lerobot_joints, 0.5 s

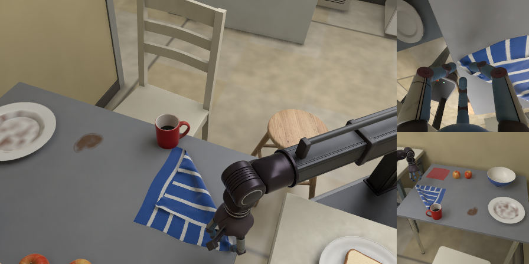R joints 0 166 166 0 -90 91, 823 0 75, 0 0 -100, -2 -100 0, 30, tips 0 -23 147, 20 12 147, -20 12 146. Torso joints 571. Camera 1090 312 897, -31 -60 -73, -91 41 5
{"j1.pos": 0.0, "j2.pos": 165.9, "j3.pos": 165.9, "j4.pos": 0.0, "j5.pos": -89.8, "j6.pos": 91.3, "grip.pos": 21, "thumb_x.pos": 0.0, "thumb_y.pos": -23.0, "thumb_z.pos": 146.6, "index_x.pos": 20.2, "index_y.pos": 11.6, "index_z.pos": 146.8, "middle_x.pos": -19.6, "middle_y.pos": 11.7, "middle_z.pos": 146.3, "t1.pos": 571.5}

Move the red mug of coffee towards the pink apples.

{"j1.pos": 0.0, "j2.pos": 165.9, "j3.pos": 165.9, "j4.pos": 0.0, "j5.pos": -89.8, "j6.pos": 91.3, "grip.pos": 21, "thumb_x.pos": 0.0, "thumb_y.pos": -22.8, "thumb_z.pos": 146.5, "index_x.pos": 20.7, "index_y.pos": 11.9, "index_z.pos": 146.3, "middle_x.pos": -19.4, "middle_y.pos": 11.7, "middle_z.pos": 146.3, "t1.pos": 620.3}
